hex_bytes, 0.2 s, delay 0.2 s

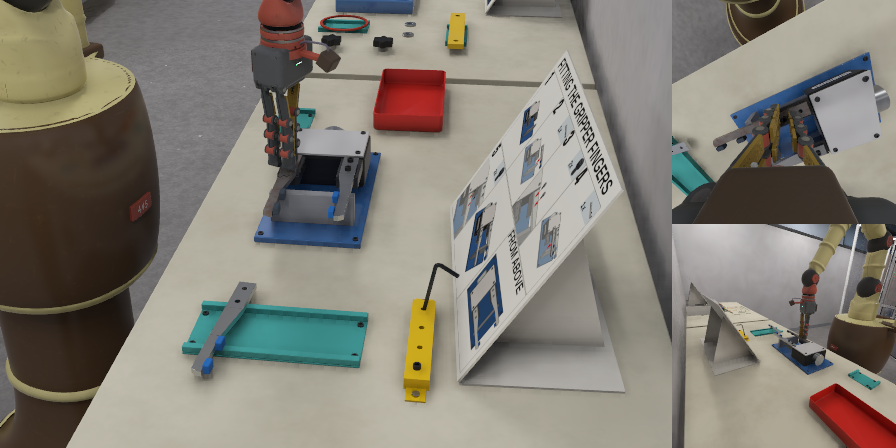R -83 600 1254, -1 100 0, 50 0 87, 14. Base. Camera 691, -1 50 86, 100 1 0

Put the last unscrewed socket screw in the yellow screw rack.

809812805800811BEEE4C800800800
